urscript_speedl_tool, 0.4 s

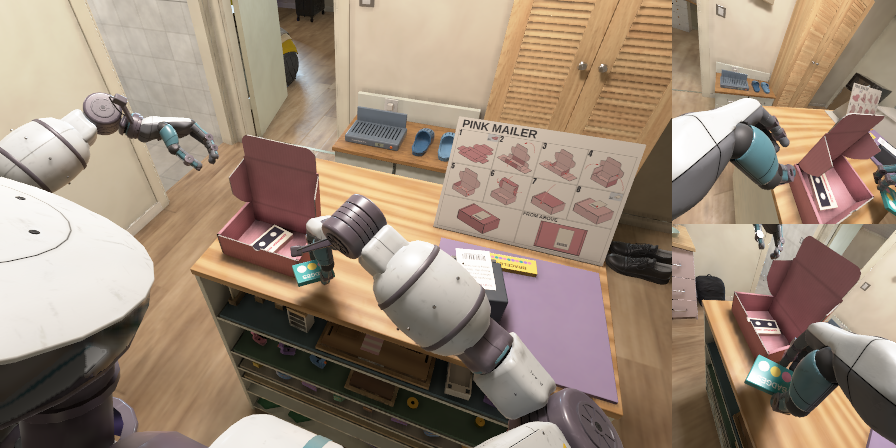R -50 662 575, -7 100 0, -27 -2 96, 50, tips 22 23 153, 30 92 155, 6 94 155. L -361 565 864, 65 61 -45, -51 -9 -86, 34, tips 21 -31 153, 30 -85 155, 6 -85 154. Base. Camera 1649, -2 68 73, 100 3 0

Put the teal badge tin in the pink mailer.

speedl(in_tool([0.050, 0.076, -0.076, 0.04, 0.01, -0.68]), a=5) # right
rq_move(179) # right
set_thumb([0.000, 0.000, 0.000]) # right
set_index([0.000, 0.000, 0.000]) # right
set_middle([0.000, 0.000, 0.000]) # right
speedl(in_tool([0.000, 0.000, 0.000, 0.00, 0.00, 0.00]), a=5) # left
rq_move(183) # left
set_thumb([0.000, 0.000, 0.000]) # left
set_index([0.000, 0.000, 0.000]) # left
set_middle([0.000, 0.000, 0.000]) # left
set_base([0.000, 0.000, 0.000])
